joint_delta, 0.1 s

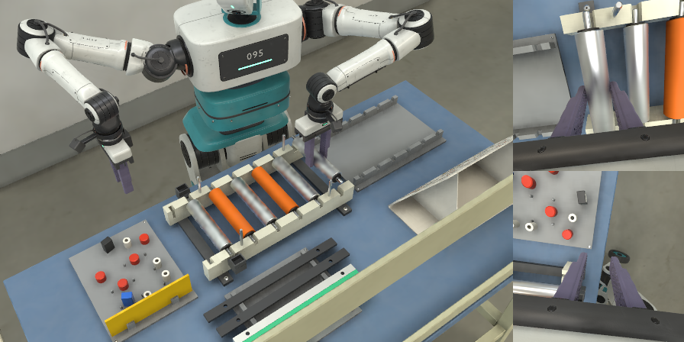R joints 44 119 -41 132 -70 81 -78, 250 -431 158, 0 0 -100, -99 -16 0, 39. L joints 107 32 -106 123 -81 77 -83, 341 98 96, 0 1 -100, 16 -99 -1, 39. Torso joints 380. Base. Camera 1283 -492 1248, -62 27 -74, 42 91 -2

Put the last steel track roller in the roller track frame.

R501501499499501499498500 L471491477497457475512491 B500500500
